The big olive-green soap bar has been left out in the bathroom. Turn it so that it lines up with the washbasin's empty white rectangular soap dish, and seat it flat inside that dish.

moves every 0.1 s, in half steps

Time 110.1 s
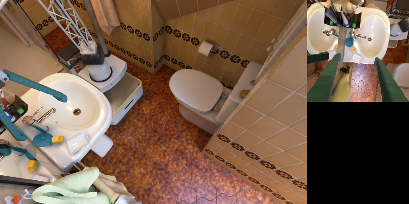C561 R379676328500600500559500581190e376588456

hold
R505500503
R511498504498498499500
R527496509499492497500
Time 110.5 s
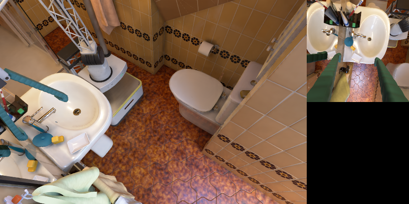C561 R381676329501600499558500582190e376588457

R545496514499488495500
R566496522500484493500
R580490533498482492500
R593490535497478489500
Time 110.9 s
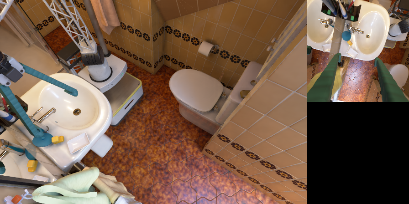C561 R396675334505600499547499588190e378587461

R597490540498478487500
R596494537498478487500
R597490535498476487500
R595492532499476486500
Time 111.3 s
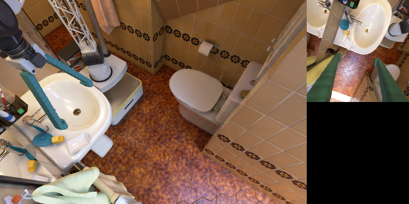C561 R416673342511599498531498595190e381586469

R595494532499478486500
R594492533499478486500
R593488535499478486500
R591488534499478486500
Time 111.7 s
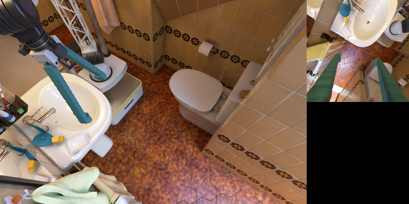C561 R436671349519598499515498599190e382585473

R593486535497476485500
R597488533499476486500
R595490532499478486500
R588494528499480486500
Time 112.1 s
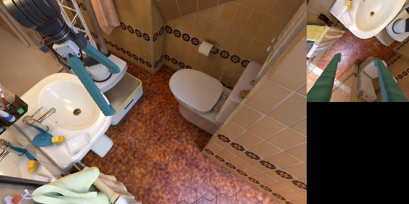C561 R456669356526597501498499600190e384585475

R571494525500482488500
R551498516502488489500
R532498509501492491500
R515498506
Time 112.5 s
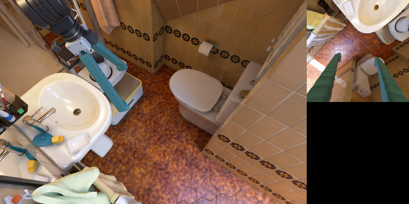C561 R466668360530595503490500599190e386585474

hold
hold
hold
R506502501
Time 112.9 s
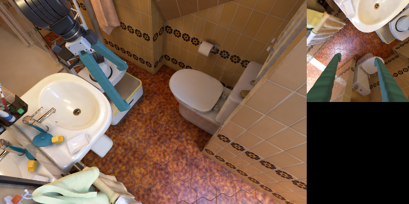C561 R466668360531595503490500599190e385585475

R516504505501500498496
R533510510499502497500
R548514516500504496491
R566518526500504496500
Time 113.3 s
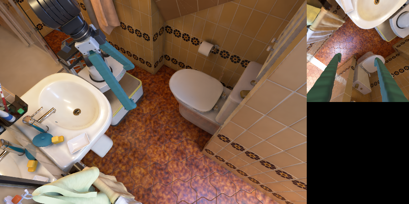C561 R474671363533594503491500600184e386585476

R577522531500506493487
R585522537499506490500
R586520536499506490495
R587522534499506490500
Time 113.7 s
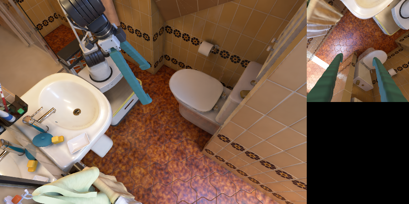C561 R492676370536593501496501600170e387585479

R588522532500506488495
R588522532500506488500
R588524532502506489495
R588522532502506489500
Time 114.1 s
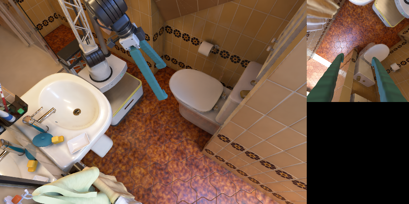C561 R509680376541591499500501600160e389585480

R587520529500506488495
R586520531500506488500
R586522531500506488495
R586524531500506488500
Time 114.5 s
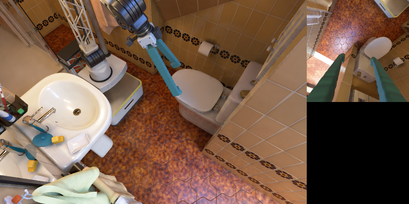C561 R530686383546589496505501600150e392585481

R586524531500506488495
R586524531500506488500
R586524531501506491495
R587524534501504491500
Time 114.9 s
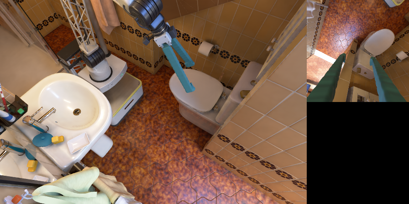C561 R546690389549587494510502600140e397585480

R587524534500504488495
R584522535500506488500
R584522535500506488495
R585522533500506488500
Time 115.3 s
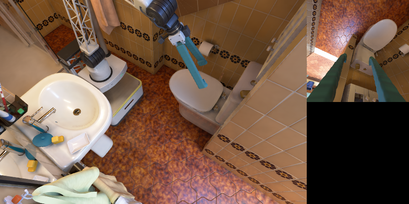C561 R566696398554584491515501599129e404586479

R585520533502506489495
R587520534502504489500
R584520535501504491497
R571516529499504490500
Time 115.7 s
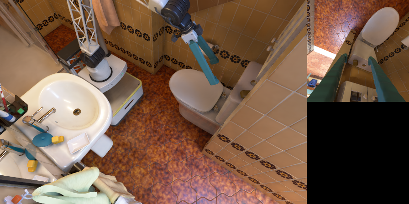C561 R584701405558581488519501598121e412588478

R557516521501504491500
R538510515
R523506509500500496500
R510502503
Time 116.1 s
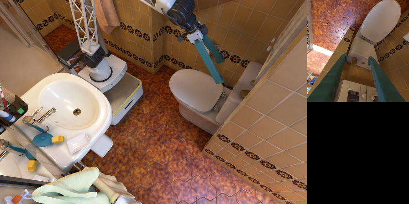C561 R591703408560579487521500598121e417589478

R502502501501500498503
R500500500501500498500
hold
R500500500500500500496
hold
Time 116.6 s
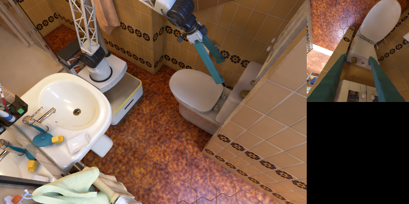C561 R591703408560579487521500598124e417589478

hold
R500500500500500500506
hold
R500498500500500500460
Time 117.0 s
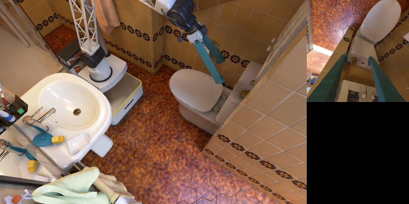C561 R592703408560579487521500598120e417589478

R504498498500498500460
R511500493500498500462
R521504487501498503500
R533504482501496503500
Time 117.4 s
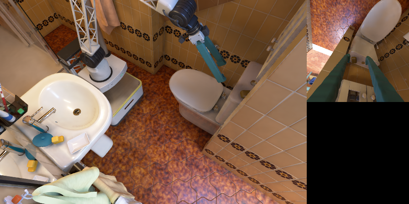C561 R594703407560579488519500598085e420590476

R546506476500492504500
R553508473501492505500
R556512470501492505500
R554512471500492504500
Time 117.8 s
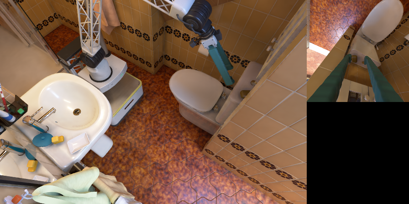C561 R604705401556582492514500599074e433596468

R553514473501494503500
R554516474501494503500
R556520475501494503500
R555526476499496502500
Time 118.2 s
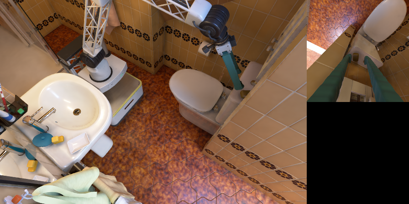C561 R616708396553585496509499600074e448603460

R554528478499496502500
R555528481499496502500
R549526482499496502500
R537518489
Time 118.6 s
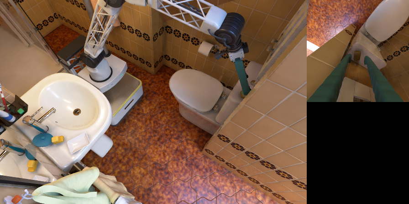C561 R627714391550587497506500600074e461612454

R523510492501498498500
R514508496
hold
R500500500498500499500
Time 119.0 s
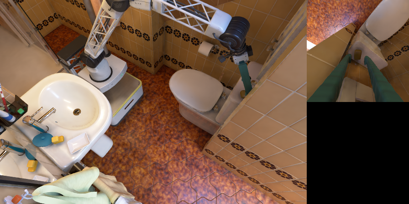C561 R631716390550587498505499600074e465615452

hold
hold
R502502501
R504508500
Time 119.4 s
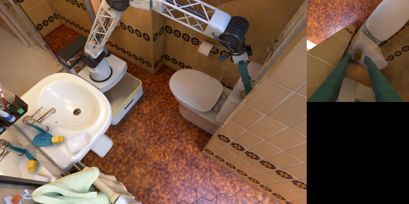C561 R631717390550586498505500600074e465614452

R510516499
R513520498
R519528499
R522536499
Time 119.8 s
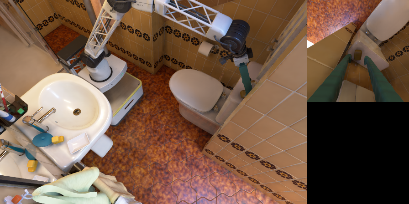C561 R634721390550586498505500600074e467616451

R523542497
R520538498
R522536499
R523538500
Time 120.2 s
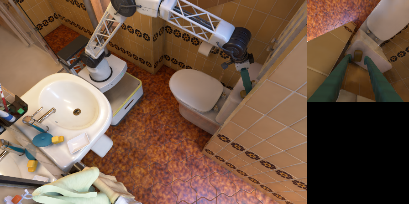C561 R638729390550587498505500600074e472620450

R520532498
R513522498
R508514498
R505510499
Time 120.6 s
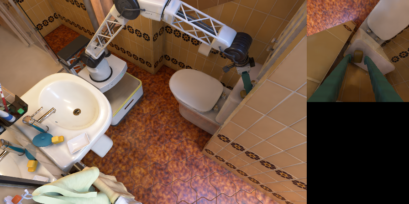C561 R642735389550587498505500600074e476623449

R503506499
hold
hold
hold
R500498500500500500466
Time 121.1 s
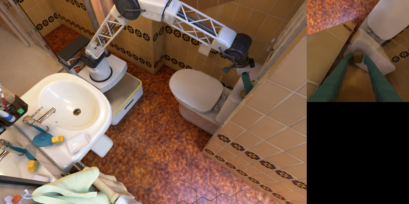C561 R642736389550586498505500600074e476623449

hold
hold
hold
hold
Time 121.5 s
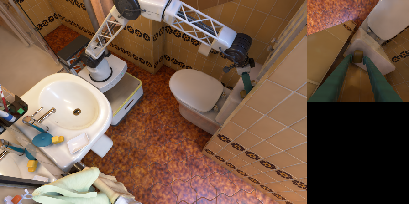C561 R642735389550586498505500600063e476623449

hold
hold
hold
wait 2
R500496500
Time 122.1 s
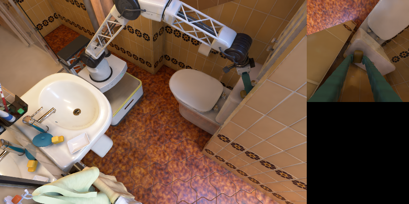C561 R642735389550586498505500600052e476623449

R498492499
R496484500
R494476499
R489468498
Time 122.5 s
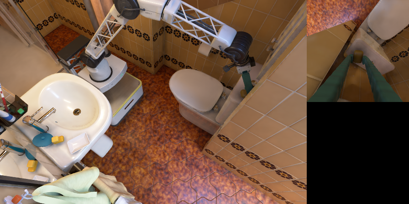C561 R641733389550586498505500600052e475622449

R484462500
R483466502
R485472503
R489484503
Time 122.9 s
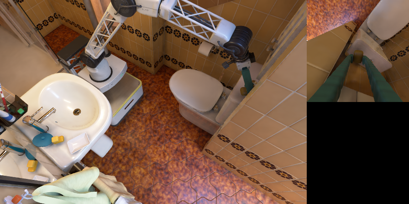C561 R638726389550586498505500600052e471620450

R492488502
hold
hold
hold
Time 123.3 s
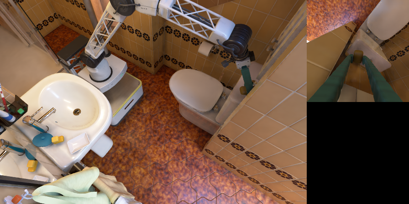C561 R637725390550586498505500600052e471619450

R493494500
R486486501
R473474503
R459464504
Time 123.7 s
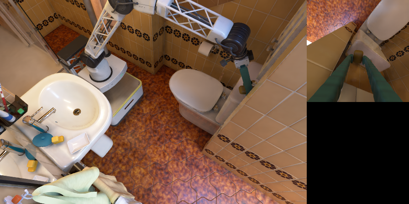C561 R634722390550586498505500600052e468617451

R442452504
R429450503
R419454504
R416462505501504503500
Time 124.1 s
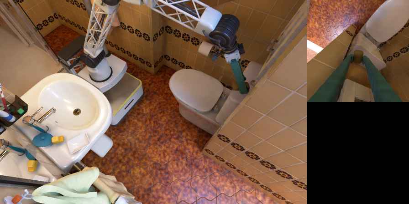C561 R620712391551586497505500600052e454608455

R415470504501510503500
R411474502500514504500
R409480498500518504500
R410488496501520505500
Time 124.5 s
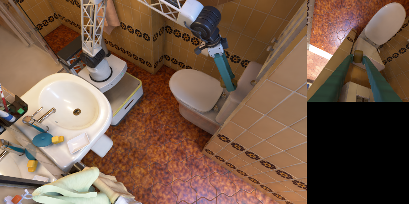C561 R601707391551586492515500599052e437598463

R410492492501522505500
R410492487500524504500
R410492485501528503500
R411490483501532503500
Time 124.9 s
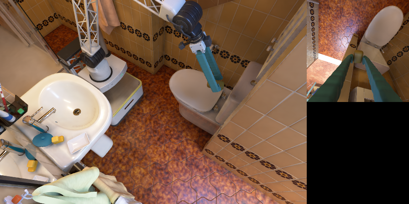C561 R582706388549586484532499595052e422592470

R408492479500534504500
R407494476500534504500
R407498474500536504500
R409498470500538504500
